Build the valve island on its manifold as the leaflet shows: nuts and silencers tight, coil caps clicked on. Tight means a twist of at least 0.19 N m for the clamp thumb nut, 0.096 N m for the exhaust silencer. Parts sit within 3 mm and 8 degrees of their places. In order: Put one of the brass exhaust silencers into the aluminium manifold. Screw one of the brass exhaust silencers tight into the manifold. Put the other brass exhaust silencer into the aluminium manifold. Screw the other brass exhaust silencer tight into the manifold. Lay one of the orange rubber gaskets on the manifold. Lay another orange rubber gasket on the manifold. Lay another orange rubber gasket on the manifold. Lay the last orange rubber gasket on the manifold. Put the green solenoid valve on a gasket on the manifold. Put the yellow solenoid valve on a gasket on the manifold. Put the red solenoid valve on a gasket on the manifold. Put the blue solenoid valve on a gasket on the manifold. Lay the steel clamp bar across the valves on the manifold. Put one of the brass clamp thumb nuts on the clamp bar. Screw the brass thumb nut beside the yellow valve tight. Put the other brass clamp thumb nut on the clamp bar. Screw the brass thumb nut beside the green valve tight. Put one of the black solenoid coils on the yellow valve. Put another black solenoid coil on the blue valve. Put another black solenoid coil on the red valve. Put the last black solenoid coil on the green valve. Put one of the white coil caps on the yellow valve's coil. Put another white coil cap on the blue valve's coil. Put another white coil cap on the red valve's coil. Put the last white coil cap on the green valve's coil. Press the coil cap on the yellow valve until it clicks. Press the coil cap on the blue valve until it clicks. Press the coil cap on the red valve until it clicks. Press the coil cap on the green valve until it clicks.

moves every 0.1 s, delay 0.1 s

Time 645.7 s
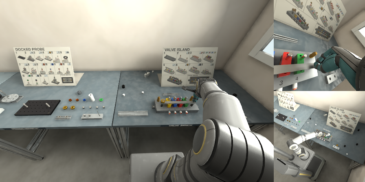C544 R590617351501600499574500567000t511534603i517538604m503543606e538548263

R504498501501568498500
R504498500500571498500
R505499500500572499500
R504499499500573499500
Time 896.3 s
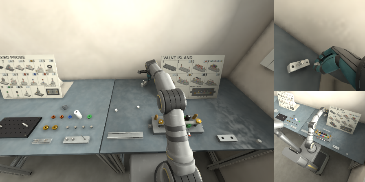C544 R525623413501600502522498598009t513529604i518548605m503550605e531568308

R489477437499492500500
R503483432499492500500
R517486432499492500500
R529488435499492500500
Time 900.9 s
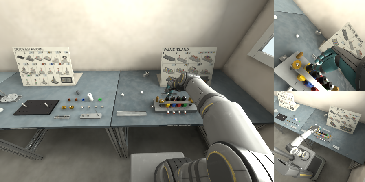C544 R549610357500600502498498600009t515528605i518549605m504550605e541548254

R500506500
R500506500
R501505501
R501504501
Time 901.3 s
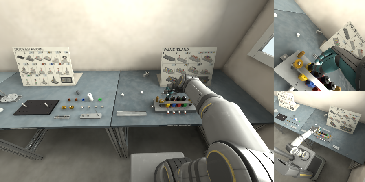C544 R549612357500600502498498600008t514528604i518549605m504550605e541548254

hold
R500501501
hold
hold
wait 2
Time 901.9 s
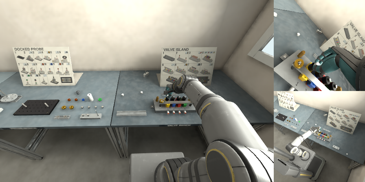C544 R549613357500600502498498600008t514528604i518549605m504550605e541548255

hold
hold
R501501500
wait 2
R500501501
R500502501
hold
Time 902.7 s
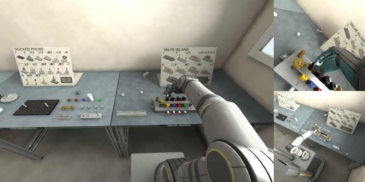C544 R549613357500600502498498600008t514528604i518549605m504550605e541548255

R500501500
hold
hold
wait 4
Rt499503499i500498499m500499499
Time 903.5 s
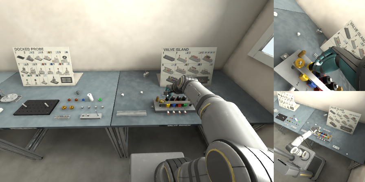C544 R549614357500600502498498600009t514528604i518548605m504550605e541548255

Rt500501500i500499500m500499500
Rt500499500i500501500m500501500
Rt500498500i500502500m500502500
Rt500498500i500503500m500503500
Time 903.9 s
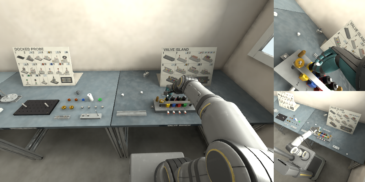C544 R549614357500600502498498600011t513527605i518549605m504551605e541548255

Rt500497500i500503500m500503500
Rt500496500i500507500m500505500
hold
hold
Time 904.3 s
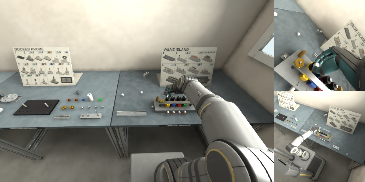C544 R549614357500600502498498600019t513523604i518554605m504555605e541548255

hold
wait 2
R494491506t500498500i500502500m500502500
R486483512
R471483522
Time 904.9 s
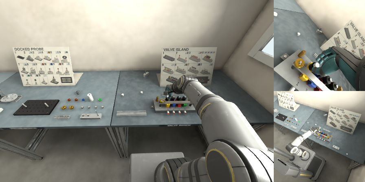C544 R549613358500600502498498600023t513522604i518558605m504557605e541548255

R458491530
R449499534
R445504535t500499500
R444506533
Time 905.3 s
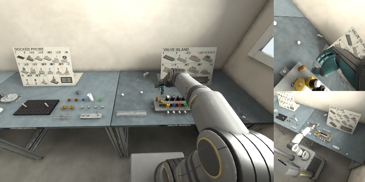C544 R537609366500600501498499600026t513521604i518559605m504559605e539548262

R443507531
R441508527
R439510524
R438512520
